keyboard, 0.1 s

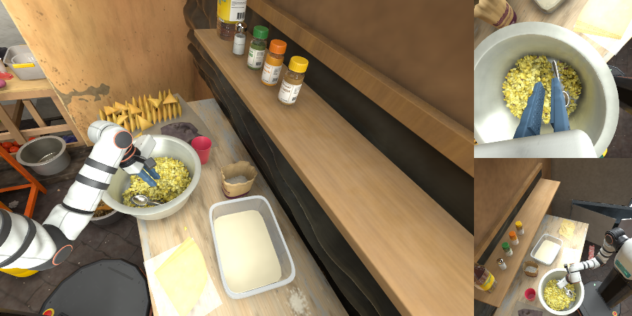R -200 605 390, 42 91 -6, -16 1 -99, 17. Camera 775, 9 76 65, 99 -12 0

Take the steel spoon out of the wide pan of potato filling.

> f9
